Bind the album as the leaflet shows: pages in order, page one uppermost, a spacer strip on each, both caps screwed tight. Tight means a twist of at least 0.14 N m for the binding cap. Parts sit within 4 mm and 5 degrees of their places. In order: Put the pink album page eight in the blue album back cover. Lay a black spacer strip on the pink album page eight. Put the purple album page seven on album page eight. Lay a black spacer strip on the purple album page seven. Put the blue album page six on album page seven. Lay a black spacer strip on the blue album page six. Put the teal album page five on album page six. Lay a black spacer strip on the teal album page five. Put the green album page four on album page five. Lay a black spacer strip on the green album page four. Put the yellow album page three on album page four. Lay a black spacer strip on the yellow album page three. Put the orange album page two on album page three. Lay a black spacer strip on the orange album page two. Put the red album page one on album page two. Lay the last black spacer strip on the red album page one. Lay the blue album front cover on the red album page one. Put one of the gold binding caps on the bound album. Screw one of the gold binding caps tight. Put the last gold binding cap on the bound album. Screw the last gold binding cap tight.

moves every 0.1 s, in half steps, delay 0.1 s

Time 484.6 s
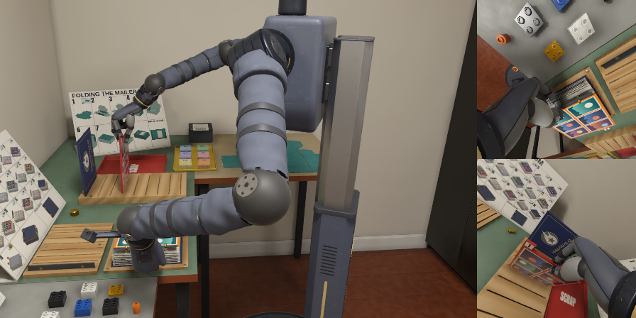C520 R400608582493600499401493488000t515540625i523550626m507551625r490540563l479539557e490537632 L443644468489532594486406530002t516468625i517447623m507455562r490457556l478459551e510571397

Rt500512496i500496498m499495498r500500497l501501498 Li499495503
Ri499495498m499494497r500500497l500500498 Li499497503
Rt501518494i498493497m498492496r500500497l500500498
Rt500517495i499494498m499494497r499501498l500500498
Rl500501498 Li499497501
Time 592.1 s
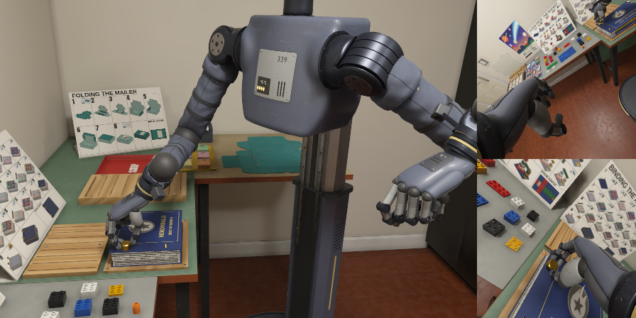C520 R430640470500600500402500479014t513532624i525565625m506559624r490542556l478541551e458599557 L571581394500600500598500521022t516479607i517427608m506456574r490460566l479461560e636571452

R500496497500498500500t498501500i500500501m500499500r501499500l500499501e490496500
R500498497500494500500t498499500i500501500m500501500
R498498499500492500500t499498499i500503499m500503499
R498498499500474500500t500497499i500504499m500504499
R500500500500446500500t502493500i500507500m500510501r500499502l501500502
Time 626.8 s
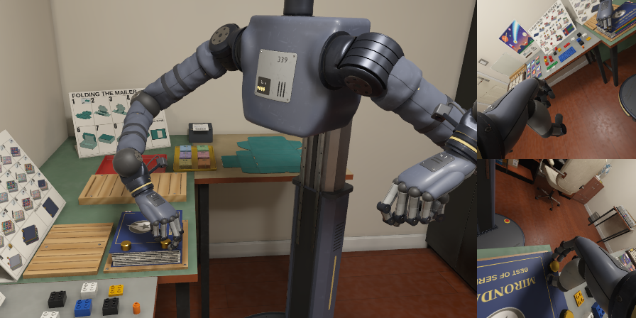C520 R455640472499600500587500451036t515521624i524572625m506572625r490540566l479540559e427572557 L571582394500600500598500522022t516479607i517427608m506456574r490460566l479461560e636571452

R500500497500396500500
R501500498500392500500e498490396
R501500498502390501500
R500500500502396501500
R500500500502436501500
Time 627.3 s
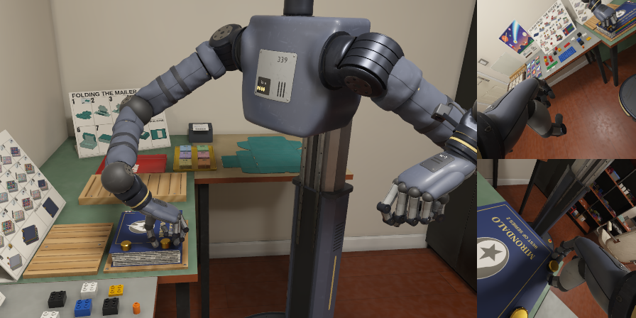C520 R455640472501600499589500546036t515521624i524572625m506572625r490540566l479540559e426570531 L571582394500600500598500522022t516479607i517427608m506456574r490460566l479461560e636571452

R500500500502478501500
hold
hold
hold
R500500500
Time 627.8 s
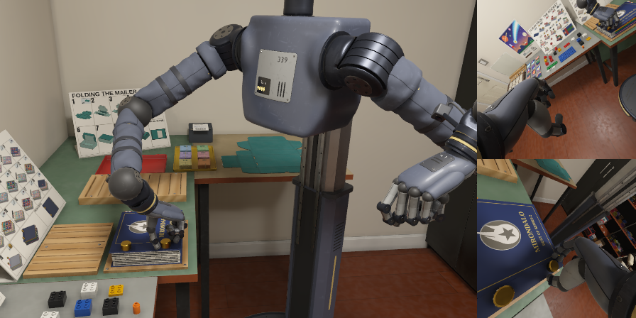C520 R455640472501600500572500569036t515521624i524572625m506572625r490540566l479540559e427569525 L571581394500600500598500521022t516479607i517427608m506456574r490460566l479461560e636571452

Rt500508500i500493500m500492500
R500500500500504500500t500501500i500500501m500499500
R500500500500506500500t501508499i500498500m500497499r500500499l500500499
R499500502500508500500t500503500i500496500m500495500r500500501l500499500
R500500500500508500500m500496500
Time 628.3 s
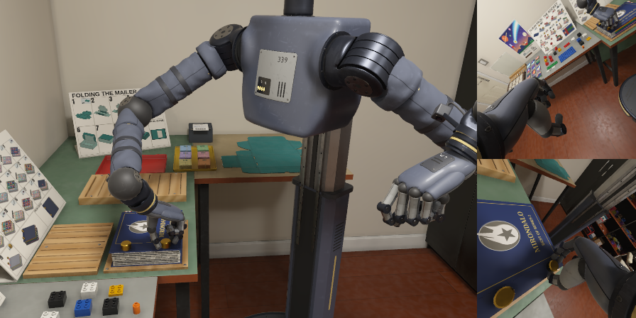C520 R455640472500600500574500567029t515525624i524570625m506569625r490540566l479540559e427570525 L571582394500600500598500522022t516479607i517427608m506456574r490460566l479461560e636571452

R500500500500510500500t500499501m500496501r500500501l500500501
R500500500500528500500i500499500m500500501
R499502502500556500500t501506498i499497499m500497499r500500498l500500499
R499502502500580500500t501511497i499495499m500496498r500500497l501500497e492504567
R499500502500598500500t501513496i499494498m500495497r500500497
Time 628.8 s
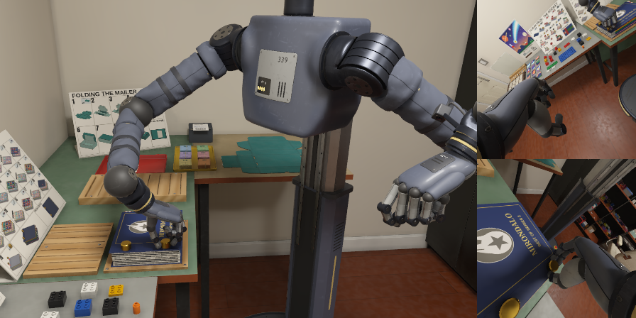C520 R455640472500600500589500546021t515528624i524565625m506564625r490540566l478539560e427571531 L572582394500600500598500522022t516479607i517427608m506456574r490460566l479461560e636571452

R499498502500606500500t502513497i499493498m500495498r500500497l501501497
R500498503497606500500t503514496i499492498m500494498r500500497
R500498503497598500500t504516495m499494497r500500497l500500498
R500498503498588499500r500500497l500500498
R502498501500576500500t504517495i499490497m500492497l500500498e506492562
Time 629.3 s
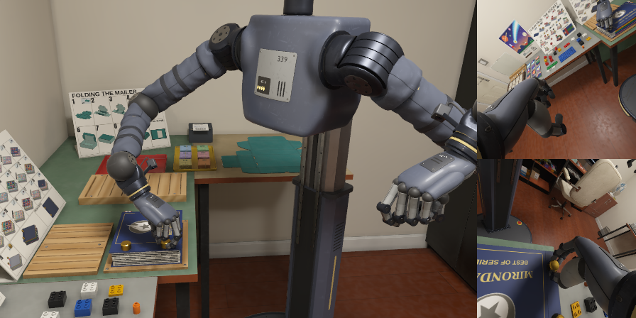C520 R455640472500600500589500455017t514531623i524564625m506562624r490540561l479540555e427572555 L571582394500600500598500522022t516479607i517427608m506456574r490460566l479461560e636571452

R503498502500566500500r500501497l500501498
R503498502497560500500
R503498502499556502500
R504498501500554500500i498490497m499492497r500501498l500501498
R503498500500556500500
